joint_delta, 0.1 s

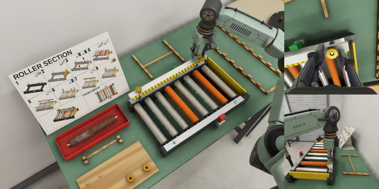R joints 62 106 -76 91 106 -103 47, 730 -131 990, 0 0 -100, -25 -97 0, 36. Torso joints 618. Base. Camera 236 486 1815, 46 -29 -84, -55 -84 -2

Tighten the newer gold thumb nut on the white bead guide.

R501503499501503502235500 B500500500
